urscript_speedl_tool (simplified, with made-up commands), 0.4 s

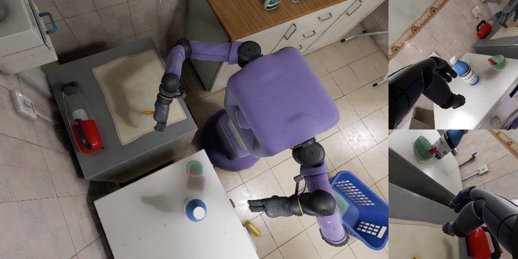R -54 887 276, -32 94 -11, -7 -14 -99, 36, tips 17 14 106, 26 66 107, 7 66 107. L 320 748 -58, -26 96 -5, 95 26 19, 44, tips 17 -10 105, 26 -70 107, 7 -70 107. Camera 990, 11 96 27, 99 -12 0

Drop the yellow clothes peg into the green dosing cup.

right: speedl(in_tool([-0.143, -0.161, 0.069, 0.10, 0.61, -0.06]), a=5)
right: rq_move(141)
right: set_thumb([0.000, 0.000, 0.000])
right: set_index([0.000, 0.000, 0.000])
right: set_middle([0.000, 0.000, 0.000])
left: speedl(in_tool([0.000, 0.000, 0.000, 0.00, 0.00, 0.00]), a=5)
left: rq_move(119)
left: set_thumb([0.000, 0.000, 0.000])
left: set_index([0.000, 0.000, 0.000])
left: set_middle([0.000, 0.000, 0.000])
